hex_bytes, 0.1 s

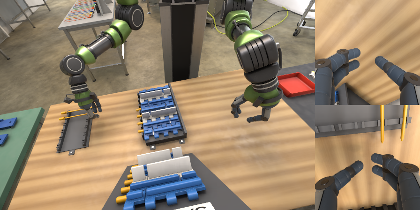R -340 518 408, -1 100 9, -17 -9 98, 13, tips 0 -16 145, 12 14 147, -12 15 147. L 270 454 302, -7 100 6, 76 9 -64, 25, tips 0 22 145, 12 -20 146, -12 -21 147. Base. Camera 576, -8 77 64, 100 10 0

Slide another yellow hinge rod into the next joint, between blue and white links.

92384A815800800800E478008008008008008008008008007FD7FD800800800800CCA800800800800800800800800800800800800
